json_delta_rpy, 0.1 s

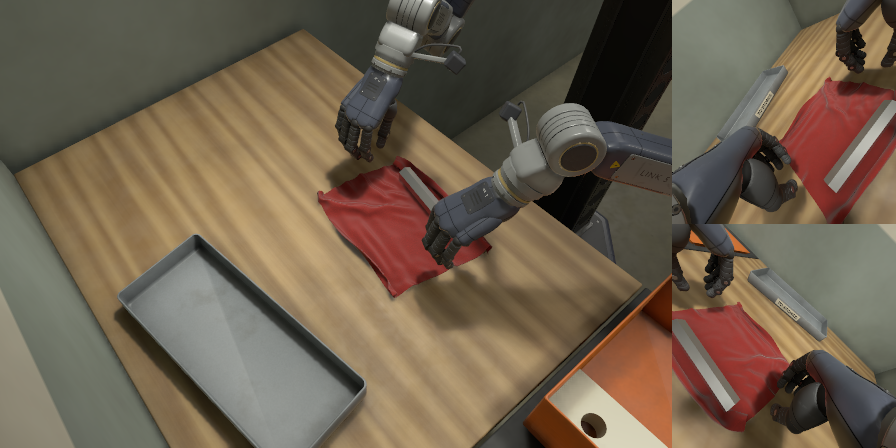R 509 -98 889, 0 0 -100, 98 20 0, 22, tips 15 28 125, 21 65 125, 4 66 125, -13 66 121, -28 67 109. L 540 132 889, 0 1 -100, -90 44 0, 22, tips 15 -28 124, 21 -65 125, 4 -65 125, -13 -65 121, -27 -68 109. Base. Camera 927 405 1574, -32 -49 -81, -80 60 -5

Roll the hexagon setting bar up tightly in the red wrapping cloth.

{"right": {"position": {"x": -14.4, "y": 2.1, "z": -0.4}, "rotation": {"roll": -0.1, "pitch": 0.1, "yaw": 1.2}}, "left": {"position": {"x": -14.3, "y": 1.0, "z": -0.6}}}
